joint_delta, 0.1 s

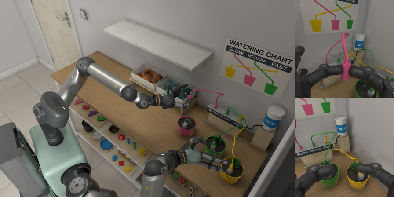R joints 104 83 -66 127 -64 -32 -142, 602 -402 285, 97 -9 -22, -9 -100 0, 35, tips 0 -27 129, 23 103 129, 0 25 130, -23 102 129. L joints 137 4 -112 92 -40 -34 -111, 688 -154 331, 92 -38 -11, -38 -92 0, 8, tips 0 15 128, 23 -77 145, 0 -10 130, -23 -77 145. Torso joints 508. Base. Camera 86 -764 1107, 38 63 -68, 85 -53 -3

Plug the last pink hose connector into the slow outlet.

R500500500500500500500501t500500500i500500501m500501500r500499500 L478496465526527435508492t500490494i500500500m500517488r500500500
